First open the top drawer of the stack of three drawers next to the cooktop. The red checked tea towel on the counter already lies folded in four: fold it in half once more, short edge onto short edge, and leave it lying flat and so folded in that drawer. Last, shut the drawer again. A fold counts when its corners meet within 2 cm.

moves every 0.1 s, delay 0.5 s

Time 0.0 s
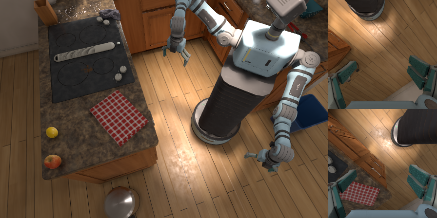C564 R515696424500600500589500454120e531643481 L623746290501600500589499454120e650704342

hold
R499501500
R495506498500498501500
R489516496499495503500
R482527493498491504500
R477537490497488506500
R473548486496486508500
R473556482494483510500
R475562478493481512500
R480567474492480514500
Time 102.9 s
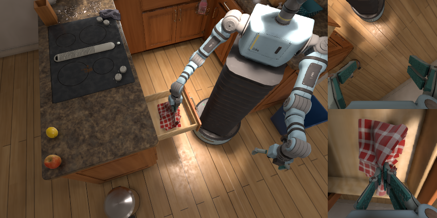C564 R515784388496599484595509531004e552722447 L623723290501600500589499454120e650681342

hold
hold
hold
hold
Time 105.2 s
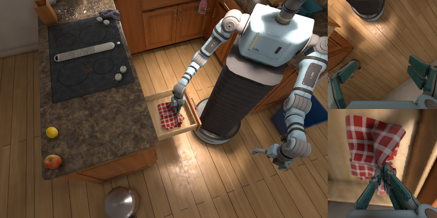C564 R522793390498599484595507531004e557725448 L623723290501600500589499454120e650681342

R503507502
hold
hold
R500501500500500499500
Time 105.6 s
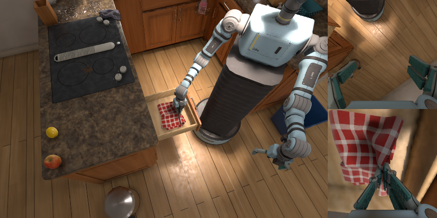C564 R525800391498599484595507531004e560726448 L623723290501600500589499454120e650681342

hold
hold
R499501500500500500514
R500501500500500500512
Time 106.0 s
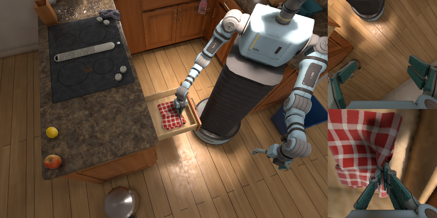C564 R527804392497599483595508531004e561727448 L623723290501600500589499454120e650681342

R500500500
hold
hold
hold
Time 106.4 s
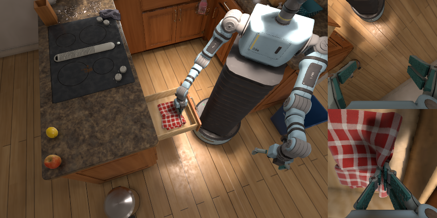C564 R527804392498599483595507531004e561727448 L623723290501600500589499454120e650681342

R501497500
R501494500
hold
R500498500
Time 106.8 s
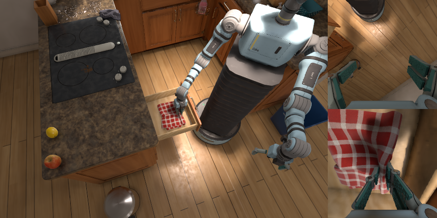C564 R527804392498599483595507531016e561727448 L623723290501600500589499454120e650681342

hold
hold
R500500500500500500492
R500500500500500500492
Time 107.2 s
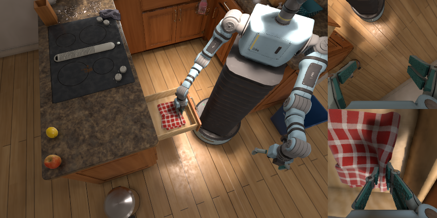C564 R527802392498599483595507531016e561727448 L623723290501600500589499454120e650681342

R500500500500500500493
R500500500500500500494
R500500500500500500495
hold
hold
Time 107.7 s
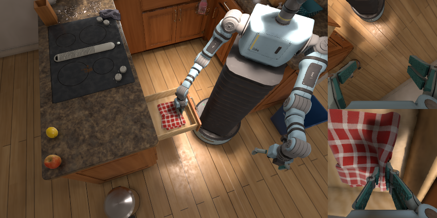C564 R527802392498599483595507531011e561727448 L623723290501600500589499454120e650681342

hold
R498493500
R496487499
R495485499
R495485499
R493483498
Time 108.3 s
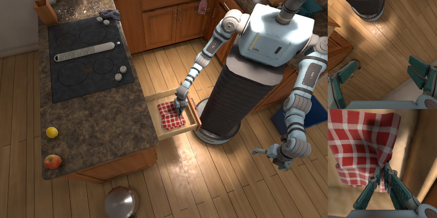C564 R527802392498599483595507531007e561727448 L623723290501600500589499454120e650681342

R491481497
R490480497
R490481497
R493488498
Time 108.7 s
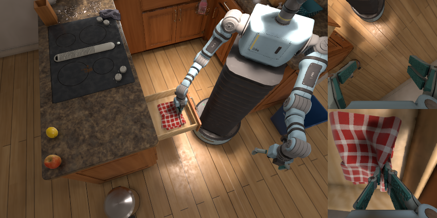C564 R526798392498599483595507531007e560726450 L623723290501600500589499454120e650681342

hold
hold
hold
hold
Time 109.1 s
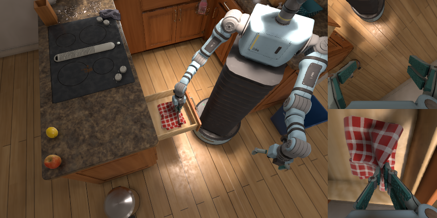C564 R522790391498599483595507531007e556725450 L623723290501600500589499454120e650681342

hold
R498486500
R497472500
R497466501499500499500
R499467501
R500466500499500499500
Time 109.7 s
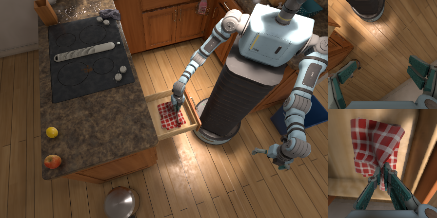C564 R521787390498599483595507531007e555724450 L623723290501600500589499454120e650681342

R501466500499499499500
R502466500498499499500
R503466500
R504466501498500498500
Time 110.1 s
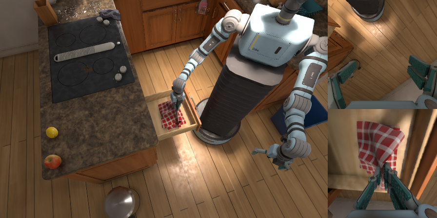C564 R520778390498598483595507530007e552722452 L623723290501600500589499454120e650681342

R504467502
R505466503499499498500
R506468503498499498500
R506470502
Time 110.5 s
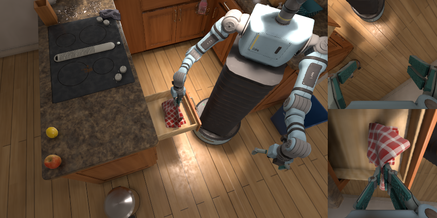C564 R520761390498598480595508530007e545718456 L623723290501600500589499454120e650681342

R506473502499500499500
R506473502
R506473503499499498500
R506474503499499498500
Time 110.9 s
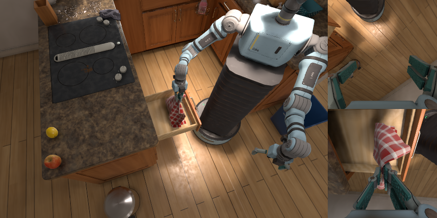C564 R522749391499597478595508530007e540714457 L623723290501600500589499454120e650681342

R507474503
R507474503499500499500
R506477503
R504486502
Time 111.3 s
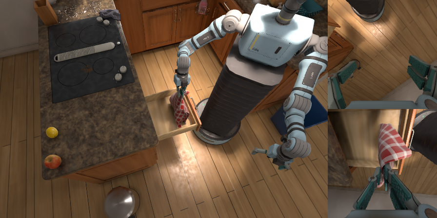C564 R524737392500597475595508530007e534709458 L623723290501600500589499454120e650681342

R502494500
hold
hold
hold
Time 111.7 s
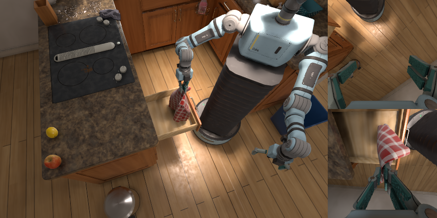C564 R527726393501596474595508530007e529703458 L623723290501600500589499454120e650681342

hold
hold
hold
hold
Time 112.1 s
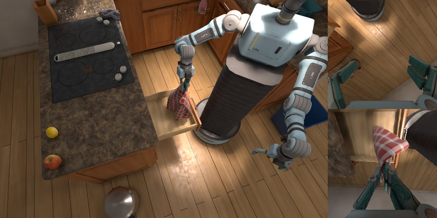C564 R528722393501596474595507530007e528701458 L623723290501600500589499454120e650681342

hold
hold
hold
hold
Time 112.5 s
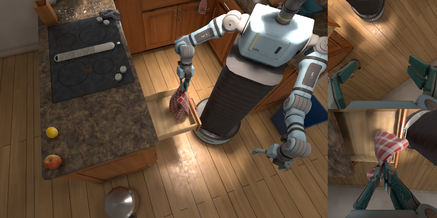C564 R528722393502596474595507530007e528701458 L623723290501600500589499454120e650681342

hold
hold
hold
hold
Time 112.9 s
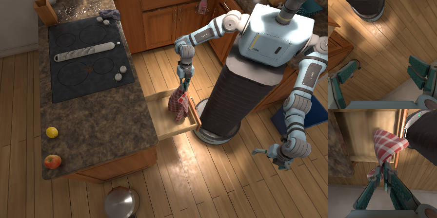C564 R528722393502596474595507530007e528701458 L623723290501600500589499454120e650681342

hold
R500500501499500500500
hold
hold
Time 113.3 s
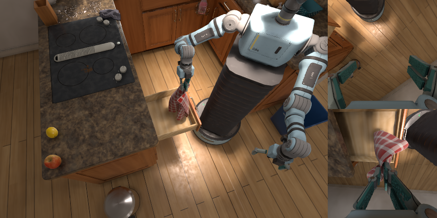C564 R528722393502596474595507530007e528701458 L623723290501600500589499454120e650681342

R501499500
hold
hold
hold
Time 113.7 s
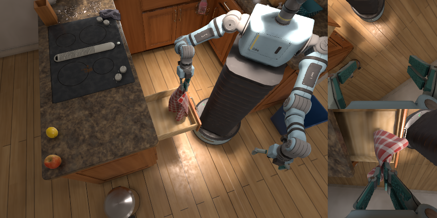C564 R528722393502596473595507530007e528701458 L623723290501600500589499454120e650681342

hold
hold
hold
hold
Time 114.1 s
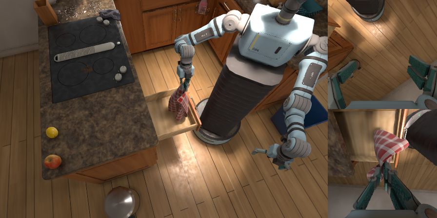C564 R528722394502596473595507530007e528701459 L623723290501600500589499454120e650681342

hold
hold
hold
hold
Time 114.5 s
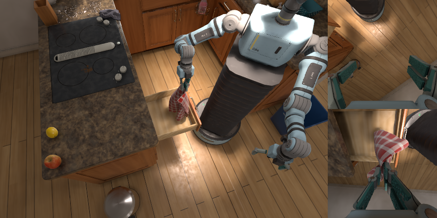C564 R528722394502596473595507530007e528701459 L623723290501600500589499454120e650681342

hold
hold
hold
hold
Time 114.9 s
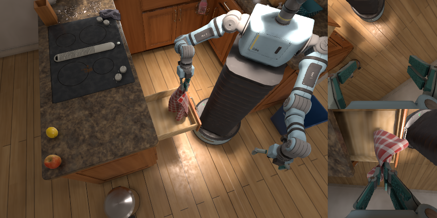C564 R528722394502596473595507530007e528701459 L623723290501600500589499454120e650681342

hold
R500495497498495502500 L495505505503497504460
R501490494496490505500 L490512511507493507460
R501486492494487506500 L487516515509490510460
R501486492493485507500 L485518516510489512460
R501485491492484507500 L485518517511489512470
R501485491492485507500 L487516517511489512500
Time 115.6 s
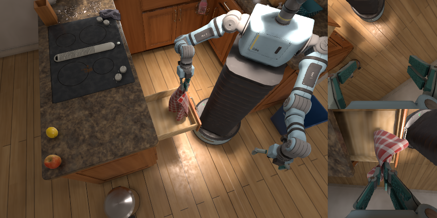C564 R528722394502596473595507530007e528701459 L623723290501600500589499454120e650681342

R501486490492485507500 L488513517511488511500
R502487489492484507500 L488511516512488510500
R503488488492484507500 L488510516514488510500
R504489488492485507500 L489509515514489510500
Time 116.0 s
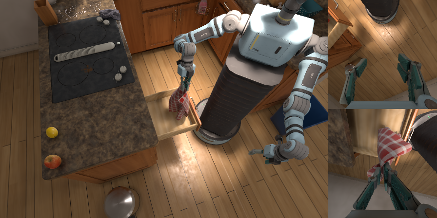C564 R528717390499594466587518546007e526699459 L617729296487599510593516467070e652685342

R505490487492484506500 L490507515514489510500
R505491485493484506500 L491505515513488510500
R506491484493484506500 L492504514514489509500
R507492483492484506500 L492503514515489508500
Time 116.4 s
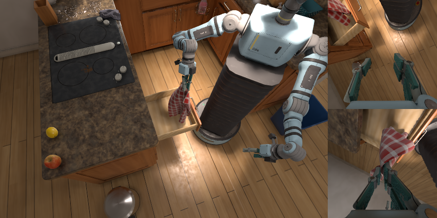C564 R528711386498589455572532561008e524695461 L612735303470593522593534487059e655691344

R508493482492484505500 L493501513516489507500
R508494481492484505500 L494499513516490507500
R508495482493484505500 L495498511516490507500
R508496482493484506500 L495497511516490507500
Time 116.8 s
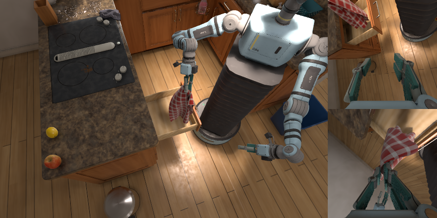C564 R530707381502584446553545572008e524695460 L607738309453582532588546510059e658695345

R508496481492484506500 L496497510516491507500
R510497480492484506500 L497496509516491507500
R513499474493484505500 L498495508517491506500
R516501468495484504500 L499494508517492506500
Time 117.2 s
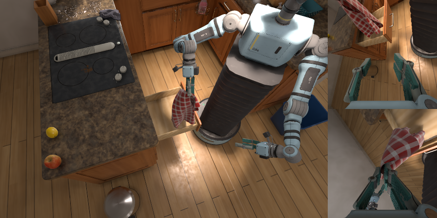C564 R533704373509578439531556577008e526699454 L604738314440569541580550533059e662700347

R518504465496484504500 L500494506517492506500
R520508466496484504500 L501494505517492506500
R519512474497487504500 L502493505517492506500
R517515482499489503500 L503492505517493505500
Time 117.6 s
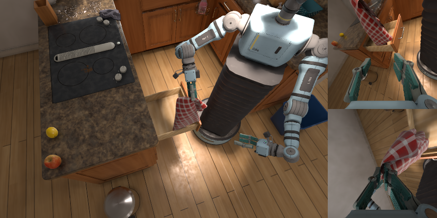C564 R537703365519573434507566575008e529703446 L602737318428552545569547556059e665704349

R515518489501491503500 L503491505517494505500
R515521493502492503500 L503490504518494506500
R515524496503493504500 L504491503518494506500
R514524497503494504500 L505491502518494506500
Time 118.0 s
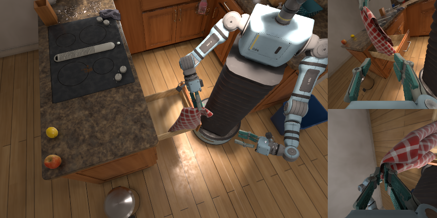C564 R544705350532570436485570569008e540708427 L601734320418535546557536574059e669707351

R513524498503494503500 L505493501516495505500
R512522499503494502500 L504494501512496504500
R507513500502496502500 L502496501507498503500
hold
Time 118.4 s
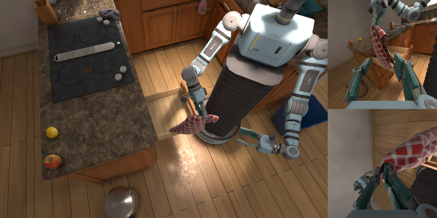C564 R552714344538572442470569566008e551712418 L603730322411515543545517587059e673712354

L500500501
R500500500 L500500501500500500500
hold
hold
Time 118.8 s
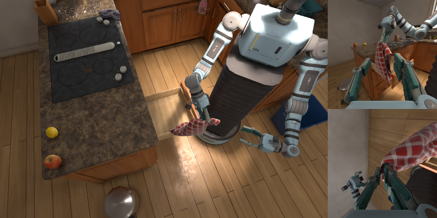C564 R557723343540576448462565566008e556714417 L605728322408502539539502592059e676714357

hold
L500500500
hold
hold
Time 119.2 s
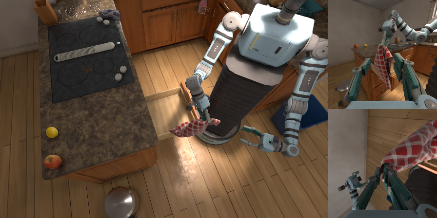C564 R557724343540576449460564566008e557715417 L605727322408500538538500592059e676714357

hold
hold
hold
hold
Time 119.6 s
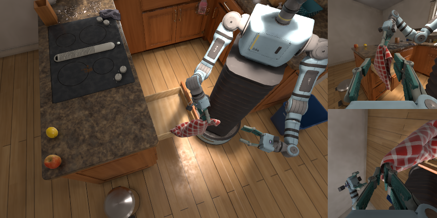C564 R557724343540576449461564566008e557715417 L605727322408500538538500592059e676714357

hold
hold
L500510507500497501500
L500522514500494502500
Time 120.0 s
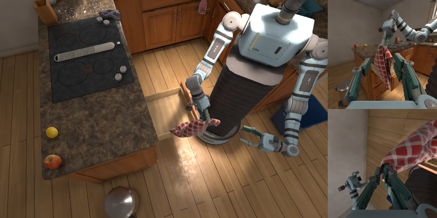C564 R557724343540576449461564566008e557715417 L605727322408500538538500592059e676714357

L500527518501493502500
L500529519501493502500
L500530519501493502500
L499531519500492503500
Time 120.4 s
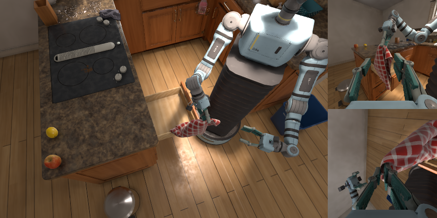C564 R557724343540576449461564566008e557715417 L605728322407500538538500593059e676714357

L499531518500492502500
L499531519501493502500
L499528518501494502500
L500524515501494501500
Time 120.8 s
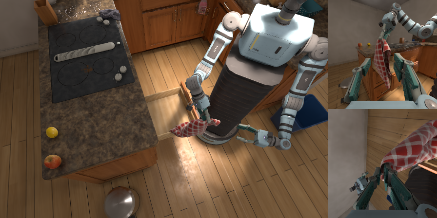C564 R557724343540576449461564566008e557715417 L605740330404497528528500596059e678721367

L500515509500496500500
hold
hold
hold
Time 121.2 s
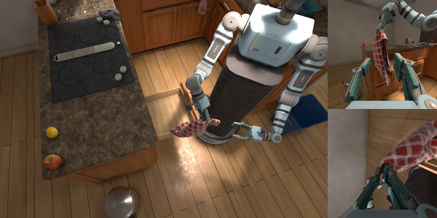C564 R557724343540576449461564566008e557715417 L604753338402492518518500598059e679726376

R499492499499505498500 L501497498500501499500
R498483497498511496500 L502494496500502499500
R498477496498514495500 L502493495500502499500
R498474496498515495500 L502493495500502500500
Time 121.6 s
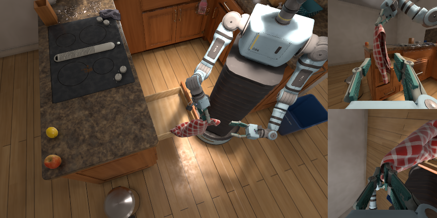C564 R557724343540576449461564566008e557715417 L604758341401491513513501599059e678727379

R497474496497516494500 L502493495500502500500
R497477496497516494500 L502493495500502499500
R498483496499516493500 L502494495500502499500
R499487497501515491500 L502494495499502499500
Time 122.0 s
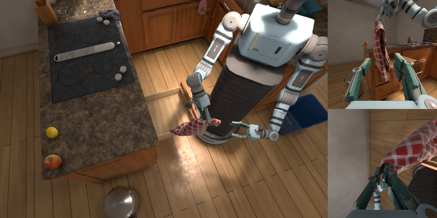C564 R557720342537574444470566568008e556715417 L604756340401493515515500599059e679727379

R499492497502513489500 L502493495499502499500
R500495497503512488500 L502493495500503499500
R500496497504512488500 L502493496500503499500
R500496498505512488500 L502493496500502499500
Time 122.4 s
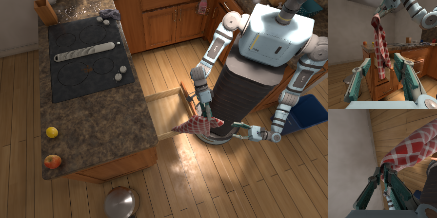C564 R555709341528570434492570571008e555714416 L605753338402494518518500598059e679726377

R500497498504512488500 L502493495500502499500
R501498498504512488500 L502493495500502499500
R501499498504512488500 L502493495500502499500
R500499498504512488500 L502494495499502500500
